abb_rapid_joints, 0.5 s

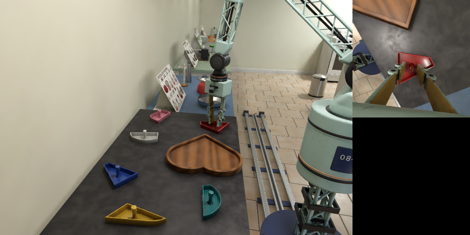R joints 109 45 127 0 9 -78, -162 -572 50, 0 0 -100, -51 -86 0, 42. Torso joints 227. Base. Camera 1123 -543 646, -89 -18 -42, -20 98 1
MoveAbsJ [108.6,44.6,126.6,0.0,8.9,-77.9], vmax, fine, tool0;
g_MoveTo 42.4;
Set_torso [227.5];
Set_base [0.0,0.0,0.0];

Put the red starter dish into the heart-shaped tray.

MoveAbsJ [108.6,44.5,126.7,0.0,8.9,-77.8], vmax, fine, tool0;
g_MoveTo 0.2;
Set_base [0.1,0.0,0.0];
